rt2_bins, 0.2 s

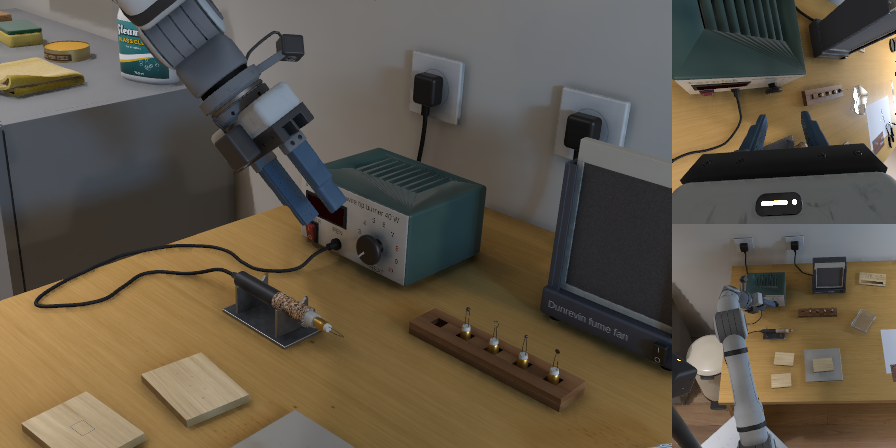R 537 491 96, 62 -18 -76, 49 -66 56, 48. Camera 556 -315 439, 0 91 -41, 100 1 3

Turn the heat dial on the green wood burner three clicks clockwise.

0 137 139 117 119 117 145 143
